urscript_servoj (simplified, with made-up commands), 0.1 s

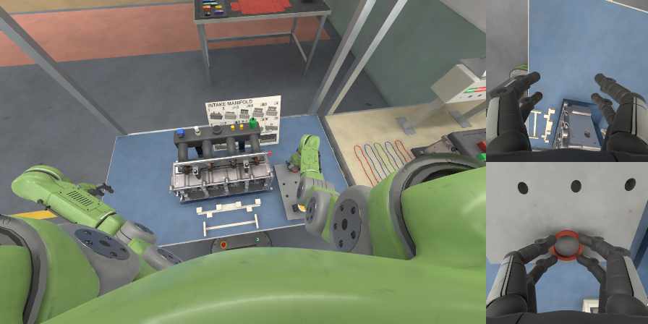R joints 24 19 4 50 155 86 41, 478 -372 19, 1 0 -100, 0 100 0, 32, tips 19 -23 145, 18 26 146, -18 24 146, -18 -24 146. L joints 52 -11 53 66 128 138 -94, 335 518 237, 0 -1 -100, 98 18 0, 84, tips 18 50 146, 18 -50 147, -18 -50 147, -18 50 147. Torso joints 830. Base. Camera 94 -7 937, 45 -7 -89, -14 -99 0
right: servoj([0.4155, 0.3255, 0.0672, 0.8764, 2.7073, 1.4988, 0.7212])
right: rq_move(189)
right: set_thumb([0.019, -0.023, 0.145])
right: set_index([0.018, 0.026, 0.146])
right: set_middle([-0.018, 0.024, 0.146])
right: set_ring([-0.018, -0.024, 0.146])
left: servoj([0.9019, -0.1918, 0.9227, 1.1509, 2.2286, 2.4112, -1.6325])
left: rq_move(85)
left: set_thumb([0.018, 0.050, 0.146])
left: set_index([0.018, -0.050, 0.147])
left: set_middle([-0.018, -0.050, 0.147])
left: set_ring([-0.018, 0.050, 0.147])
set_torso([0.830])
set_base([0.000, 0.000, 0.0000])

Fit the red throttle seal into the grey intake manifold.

right: servoj([0.4147, 0.2984, 0.0897, 0.9111, 2.6931, 1.5401, 0.7058])
right: rq_move(220)
right: set_thumb([0.019, -0.018, 0.144])
right: set_index([0.018, 0.014, 0.142])
right: set_middle([-0.018, 0.013, 0.142])
right: set_ring([-0.018, -0.012, 0.142])
left: servoj([0.9021, -0.1925, 0.9241, 1.1509, 2.2277, 2.4125, -1.6338])
left: rq_move(84)
set_base([0.000, 0.000, -0.0002])
